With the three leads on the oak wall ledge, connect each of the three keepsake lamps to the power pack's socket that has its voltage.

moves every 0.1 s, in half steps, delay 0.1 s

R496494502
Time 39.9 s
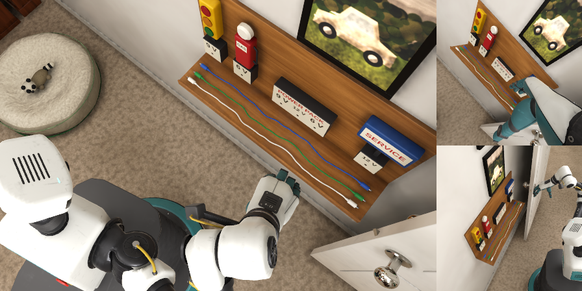C571 R508686282500600500545500589096t515488623i521606624m504606625r487607622l472604602e490690200

B500504500
B498514500
B497528500
B495541501
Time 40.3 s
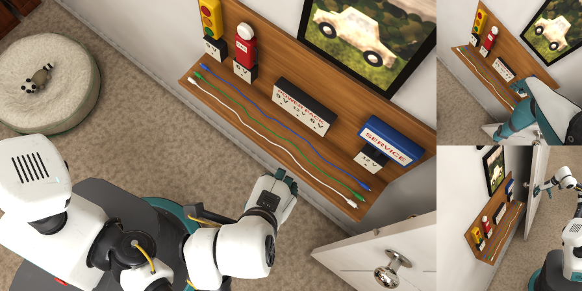C571 R504686284499600500545500589096t515488623i521606624m504606625r487607622l472604602e483689202

B494551501
B494557501
B494559501
B493558501
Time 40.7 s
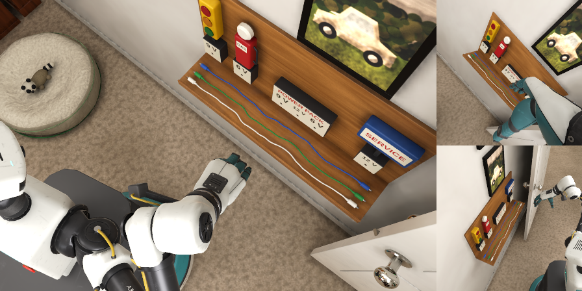C571 R479685293500600500545500589096t515488623i521606624m504606625r487607622l472604602e461689211

B494554501
B495548501
B496536501
B497525500
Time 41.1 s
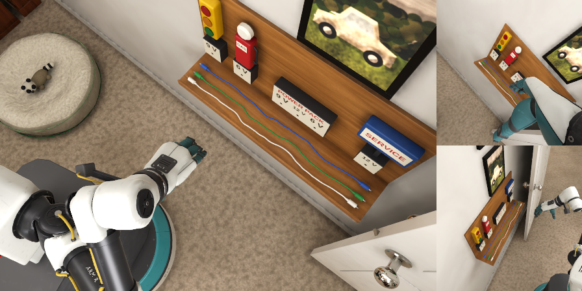C571 R461685300500600500545500589096t515488623i521606624m504606625r487607622l472604602e446690218

B498511500
R504500498
hold
hold
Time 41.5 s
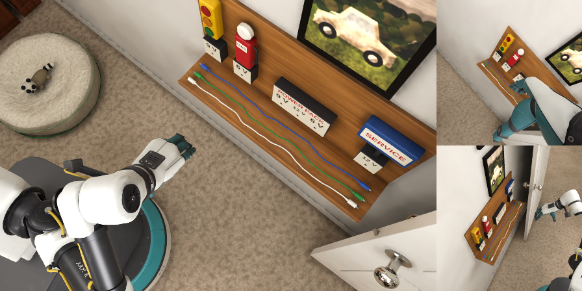C571 R458685301500600500545500589096t515488623i521606624m504606625r487607622l472604602e440691220

hold
hold
hold
hold
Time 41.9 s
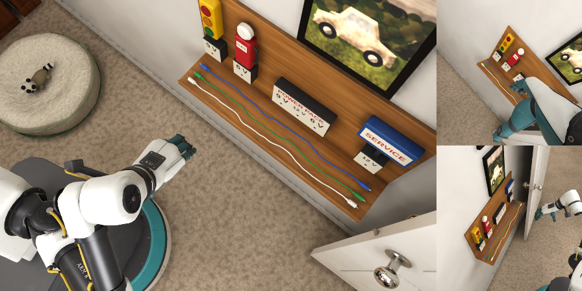C571 R457686301500600500545500589096t515488623i521606624m504606625r487607622l472604602e440690220

hold
hold
hold
hold
R496488499e508502503
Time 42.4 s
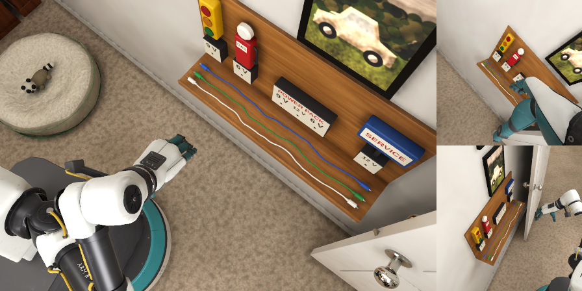C571 R457686301500600500545500589096t515488623i521606624m504606625r487607622l472604602e440690220

R496476499e507490500
R496462499e507474497
R494450498501500498500e503458495
R496440499e486434486
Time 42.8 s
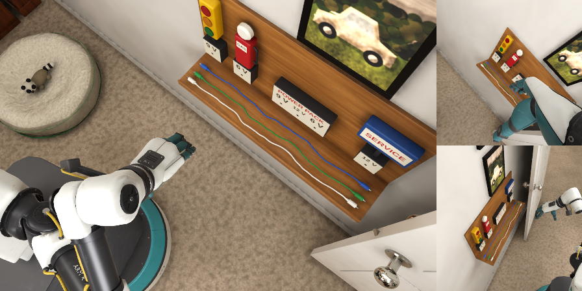C571 R457681301500600500545500589096t515488623i521606624m504606625r487607622l472604602e439686219

R496434499e472416481
R496438502e478424486
R497444505e496442492
R498450506e508456498
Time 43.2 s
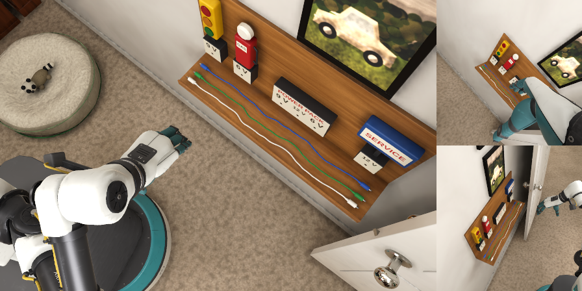C571 R457669300500600500545499589096t515488623i521606624m504606625r487607622l472604602e433670215

R499448504e503450495
R498448503e502450497
R498450503e505454496
R497452505e507458497
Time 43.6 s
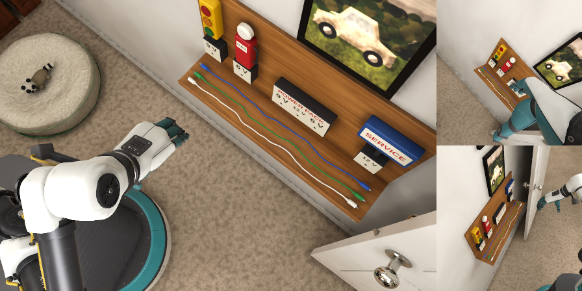C571 R457660300500600501545499589096t515488623i521606624m504606625r487607622l472604602e431658213

R498452506e504454498
R498450506e498446496
R498452503e501452498
R497456505e507460500
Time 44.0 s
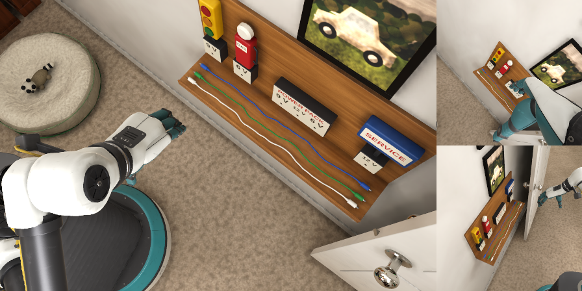C571 R457650301500600500545500589096t515488623i521606624m504606625r487607622l472604602e430643212

R499458504e512464500
R500464507499500502500e522476503
R500476507e532496506
Re524508507
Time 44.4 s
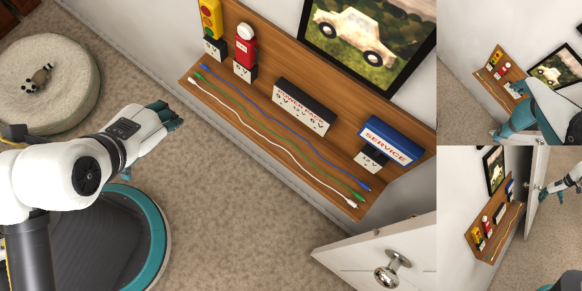C571 R457643301499600500545500589096t515488623i521606624m504606625r487607622l472604602e432636212

hold
hold
hold
hold
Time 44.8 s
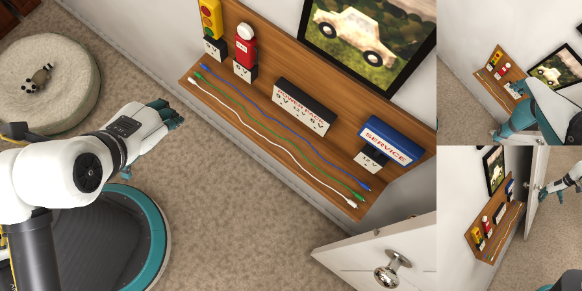C571 R458644301499600500545500590096t515488623i521606624m504606625r487607622l472604602e433637212

hold
E498510
E493532
E488555
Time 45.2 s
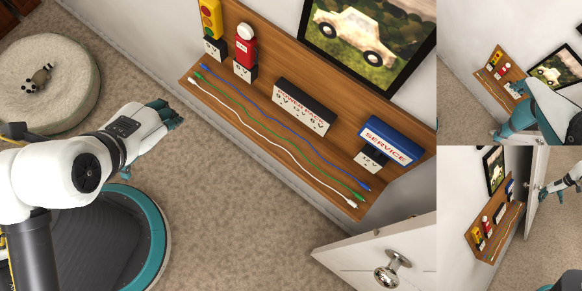C571 R457644301499600500545500589096t515488623i521606624m504606625r487607622l472604602e432637212

E486564
E489551
hold
hold
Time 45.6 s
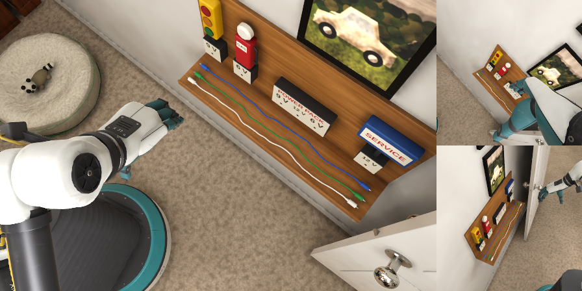C571 R457643301499600500545500589096t515488623i521606624m504606625r487607622l472604602e432637212

hold
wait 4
Rm500497500
Ri498500500m500480498r500487501l500497502
Ri496500500m500453483r500460494l502476507
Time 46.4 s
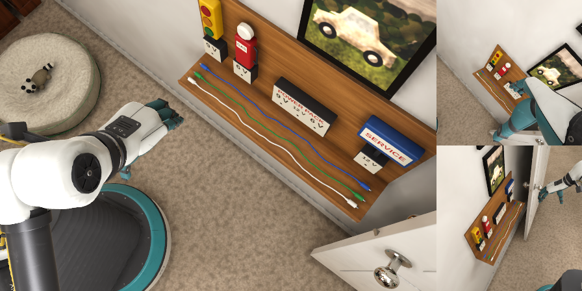C571 R457643301499600500545500589096t515488623i521606624m504606625r487607622l472604602e432637212

Ri495500500m502444459r502439468l506444494
Rm502459454r503448451l507438465
Ri498500500m502483466r502474452l505460454
Rr501495473l502489463
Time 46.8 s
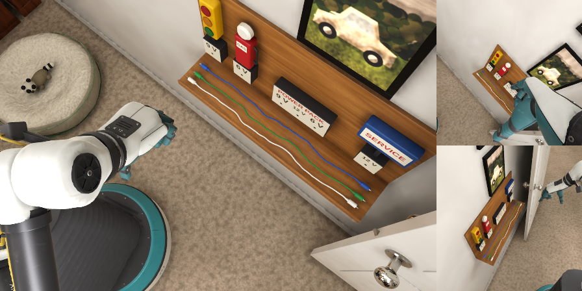C571 R457643301499600500545500589073t515488623i516605624m506547589r489546594l477549597e432637212

Rr500500490l500501487
Rt500502501i499498501m500500499r500500497l500502494
R507514520498500503500t500512501i499489501
R521540544498498508500i500488501
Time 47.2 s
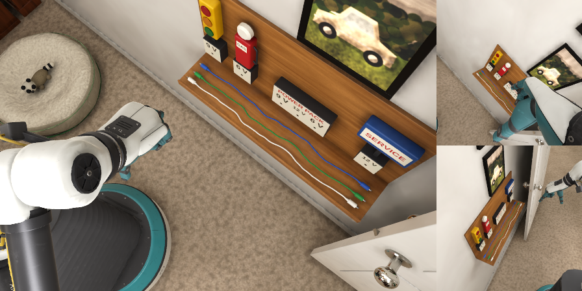C571 R457643301499600500545500589071t515488623i515605624m506543575r490540567l478539562e432637212

R538572575498496515500t500513501i500488500
R549596595502498520500i500489500
R553598600507500520500t500505498i500487500
R553586597514504520500t500509499i500487500e567616580
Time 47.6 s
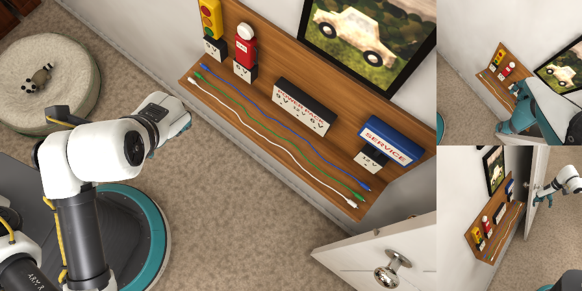C571 R465659315488599501543505590047t515503625i515587625m506543575r490540566l478539559e451654227

R553576593520508518500t500511500i500488500
R559578598527512518500t500512500i500488500
R562586605529514517500t500511500i500489500
R554598607528516516500t500509500i500495500
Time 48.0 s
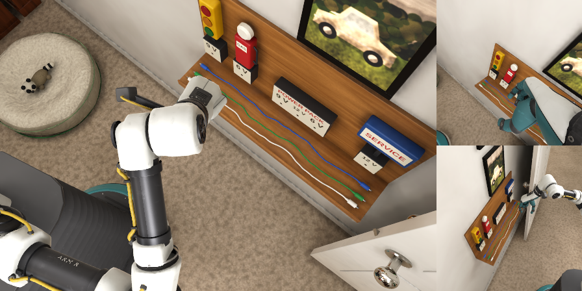C571 R475675332476596513547500588030t515513624i515574625m506543575r490540566l478539559e457669237

R536614606524514514500t500509500i500496500
R510624596518512513500t500499500
R484632583515510511500t500503499i500492498m500500498r500500499l501500499
R463634569510508510500t500504500i500499500m500501500r500501500l501500500
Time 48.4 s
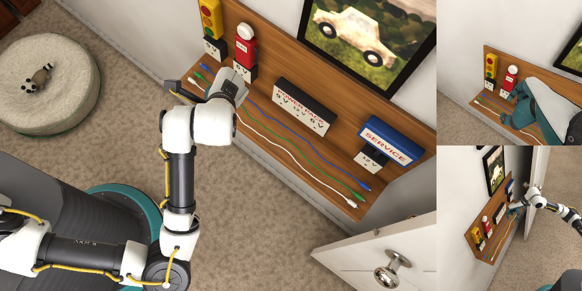C571 R483697353467589531555492583017t515523624i515567626m506543574r490540566l478539559e456698254

R450634559508508509500t500504500
R444636553507508511500t500503501m500500501r500500501
R447638552506512513500t500502500i500497500
R460638562505516515500t500501500i499500500
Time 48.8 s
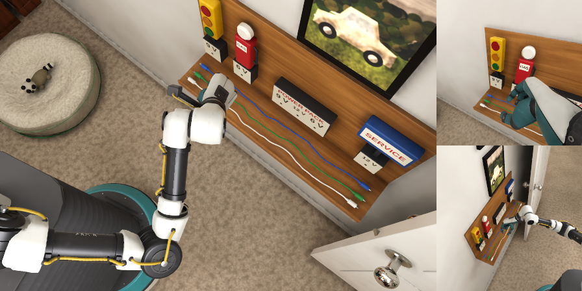C571 R474725366462584538560491580014t515526624i515566625m506544574r490541566l479539559e445721263

R476632578504516514500t500501500
R486614600500514512500
R490592610497510510500i500501500
R486560593496506507500
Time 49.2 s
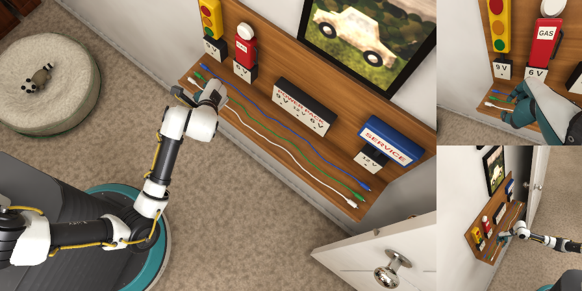C571 R468754384457579544569497573012t515527625i515566625m506543574r490540566l479539559e423738286

R485532563496502502500
R490508529
hold
hold
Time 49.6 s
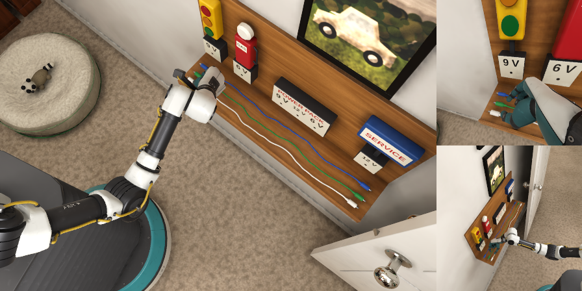C571 R466761396455579543570500572012t515527625i515566625m506543574r490540566l479539559e420737296

hold
R497496501
hold
hold
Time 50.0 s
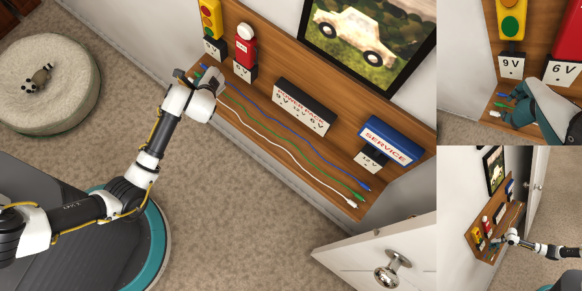C571 R466761395456579543570500572012t515527625i515566625m506543574r490540566l479539559e420737296

hold
hold
R497494498
R497492498
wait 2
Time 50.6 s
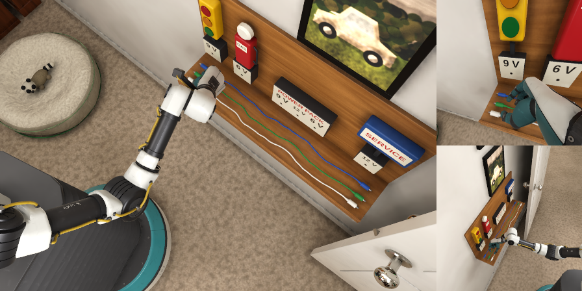C571 R466760395456579543570500572012t515527625i515566625m506543574r490540566l479539559e420737296

hold
R487506506
R478518515
R466530522
R465534524
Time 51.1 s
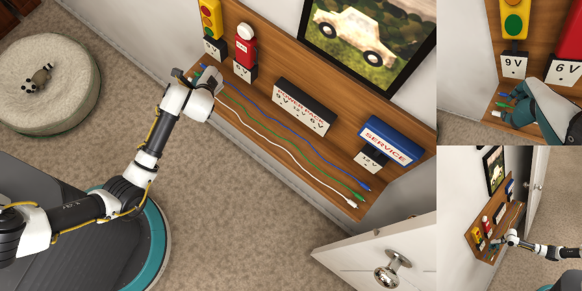C571 R463763397456579543570500572012t515527625i515566625m506543574r490540566l479539559e416738298

R471534518
R482530511
R495520504
R499514502
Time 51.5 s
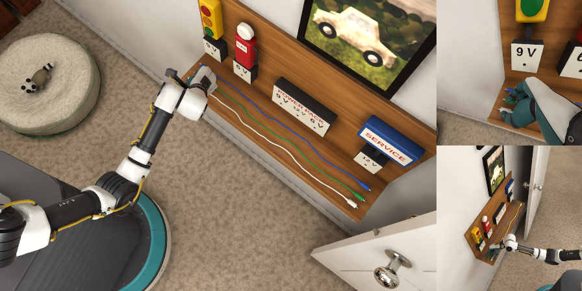C571 R459770401456579543570500572012t515527625i515566625m506543574r490540566l479539559e413739300

R500508500
R497504501
R497500501
hold
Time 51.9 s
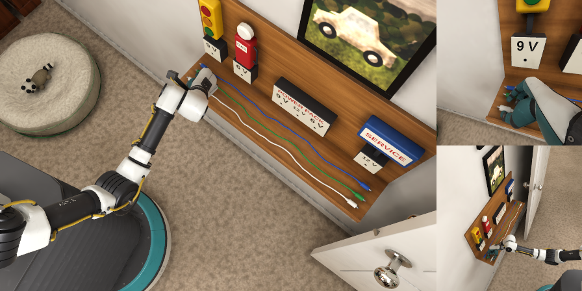C571 R459772401456579543570500572012t515527625i515566625m506543574r490540566l479539559e413738300

hold
Rt499500500
hold
Rt499504500i500496500
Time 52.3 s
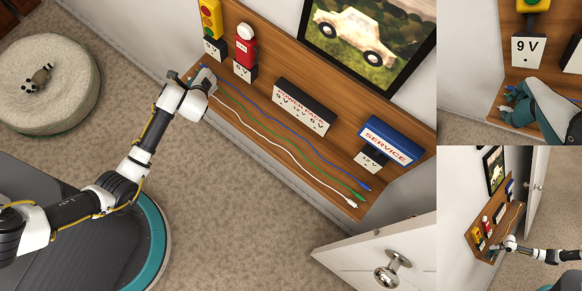C571 R459772401456579543570500572012t516527625i515566625m506543574r490540566l479539559e413738300

Rt499506500i500495500
Ri500495500
Rt499506500i501494500
Rt499506500i501495500
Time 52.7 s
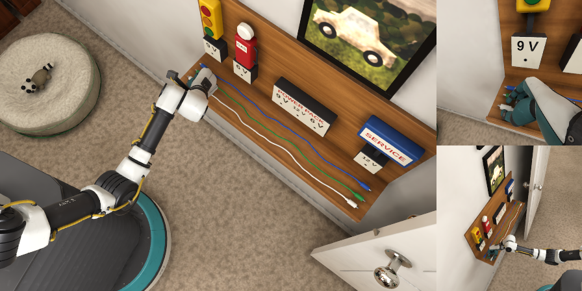C571 R459772401456579543570500572006t516531625i515562626m506543574r490540566l479539559e413738300

Rt499506499i501494500
Rt498503499
Rt499506498i501495498m500500499r500500499l500500499
Rm500500497r500500497l500500498
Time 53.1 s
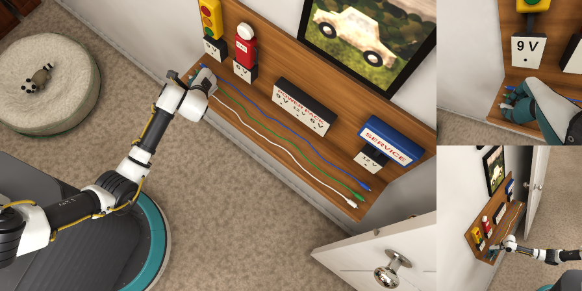C571 R459772401456579543570500572001t516534625i516558626m506543574r490540566l479539559e413738300

Rl500500497
Rm500500497r500500497
Rm500500497r500501498l500500498
hold
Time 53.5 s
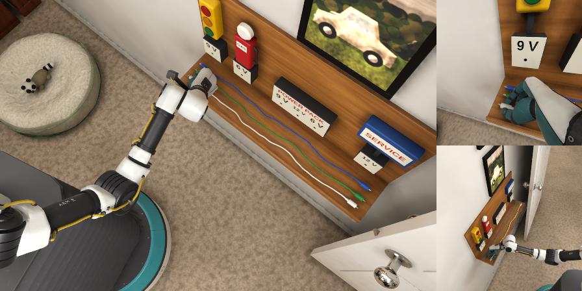C571 R459772401456579543570500572001t516534625i517558625m506544570r490540562l479540556e413738300

R498494499
R497492498m500500499r500501499
R497486498
R495478497
R488474489496500502500
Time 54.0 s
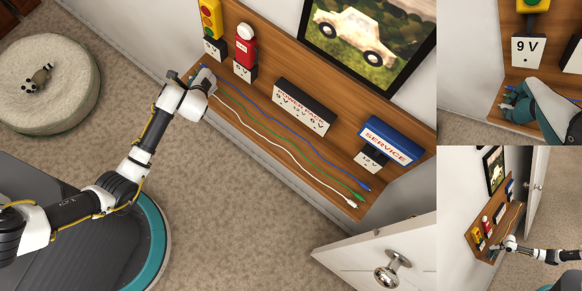C571 R459771401456579543570500572001t515535625i517558625m506544569r490541561l478540556e413739300

R480478479494500506500
R475488474492502509500
R475500474490502510500t502505499i500495499r500500499l501501499
R482506483
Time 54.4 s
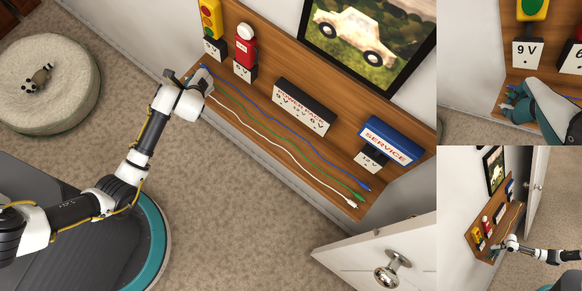C571 R456768397453579540570506571001t515535625i517558625m506544569r490541561l478540556e412741297

R492506493495500504500
R497506498
hold
hold
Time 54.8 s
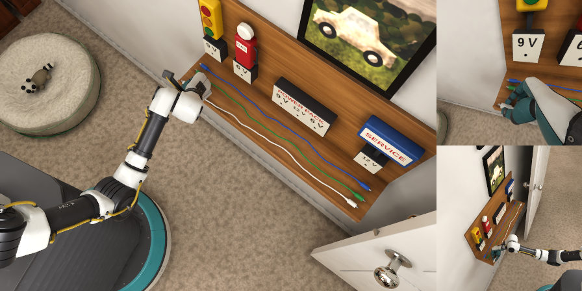C571 R454770395451578538570511570001t516535625i516558626m506544569r490541560l479540555e411741297

hold
R498498499
R498502499t500504499i500496499l500500501
R498504499t500503499i500497499m500500501r500500501
R498504499l500499501
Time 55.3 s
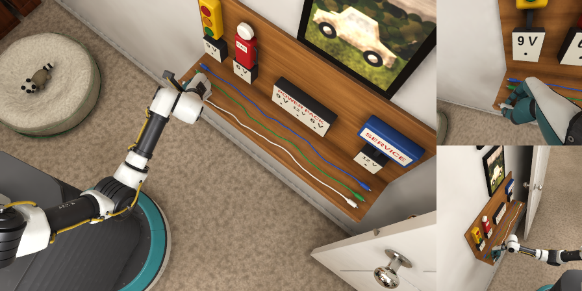C571 R454771395451578538570511570001t516535625i516558626m506544569r490541561l479540555e411741297

R497506498m500500502r500499502l500499501
R497508498i500498499l500499501
R497508498t499503499
Rm500500501r500500501l501500501
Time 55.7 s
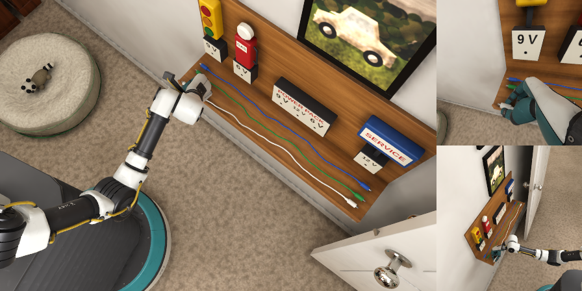C571 R454772395451578538570510570002t517534625i516558626m506544570r490541562l478539556e411741296

hold
Rm500500501r500500501
Rl500500501
Rt499508498i501495499
R497496498t500512497i502491497m500500498r500500498l500501498
R497492498t500514496i502489496m500500497r500500497
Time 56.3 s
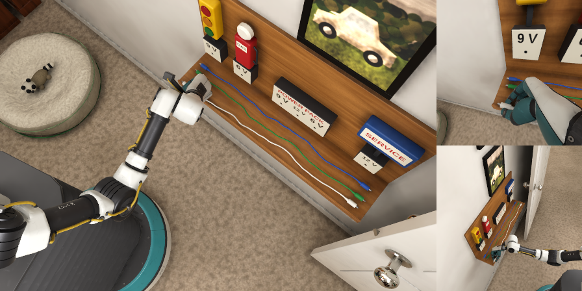C571 R454772395451578538570510570002t517534625i516558626m506544572r490541564l479539558e411741296

R497488498i502488496m500500497
R495474497500502500500t500509497i501491497m500500497r500500497l500501498
R493458492500504500500t500506498i501494498m500500497l500501498
R492436477500514504500r500501498
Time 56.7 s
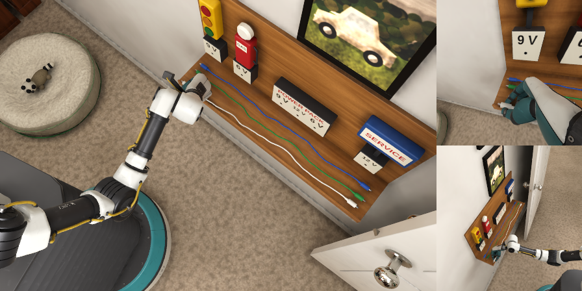C571 R454770395451578538571511570001t516535625i516558626m506544568r490541561l479540555e411741296

R491416456498532511500
R491404439498546515500
R492398433498554515500t501508498i501492498
R502406432500556516500t501509497i501491497m500501499r499501499l500500499
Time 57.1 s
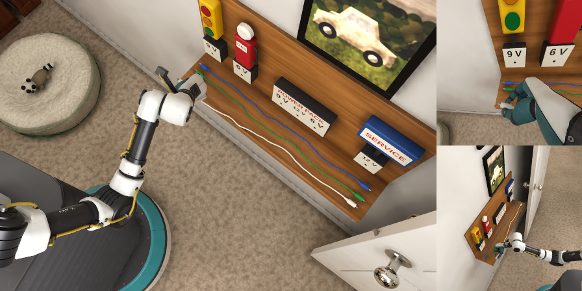C571 R453755388454576547582516555001t516534625i516558626m506544566r490541559l478541553e410744290

R518422432499554518500t501510497i501490497m500501498r499501498l500500498
R544442428497554517500t501511497i501489496m500501498
R568462426497554517500t501512497i502488496m500500498r500501498
R588480424497554517500l500501499
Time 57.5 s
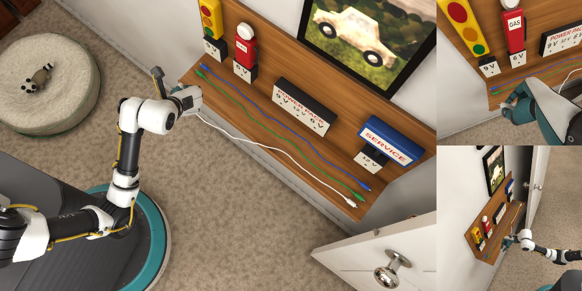C571 R457740374467572561594526520001t516535624i516558626m506545565r490542557l478541552e412745284

R598492425497550517500t501510497i502490496
R604500428498548515500t501507498i501493498
R603500430498550515500t500505498i500494498m500500501r500499501l501499501
R603502432498550515500m500500502r500499502l501499502
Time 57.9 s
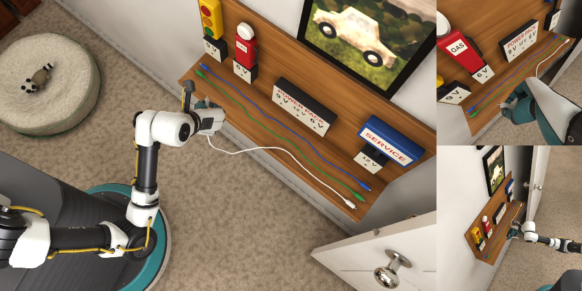C571 R477738360483570570592537486001t516535625i516558626m507545563r490543556l478542551e428738269

R603502437499548513500l501499502
R603510446498542511500t501506499m500500502r500500502
R602516455498538511500
R598520466498532511500l500500501
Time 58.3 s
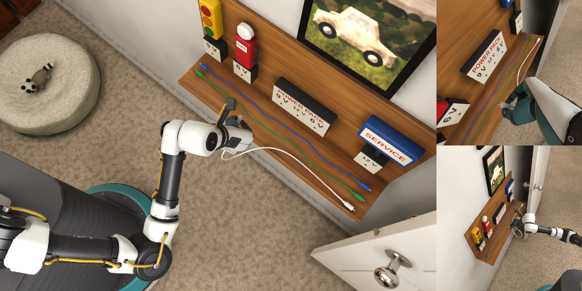C571 R499740347499569572579545458002t516534624i516558626m507544565r490542558l479541553e439727259

R597524475498530508500t500508498i501492498
R589526489499524506500t500509497i501491497m500500499r500500499l500500499
R578524505501518503500t501510497i502490497m500500498r500501498
R562518520500510500500t501511497i502489496l500501498
